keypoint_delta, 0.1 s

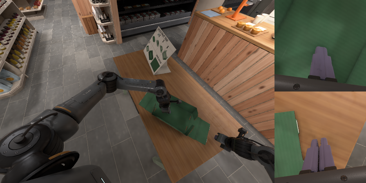R 529 673 69, 24 92 30, 83 -4 -55, 6. L 243 686 254, 41 90 -12, -28 0 -96, 0. Base. Camera 706, 0 84 54, 100 0 0

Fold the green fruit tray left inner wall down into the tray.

R503506496467501523533499477 L499510498497500496499500505 B500500500
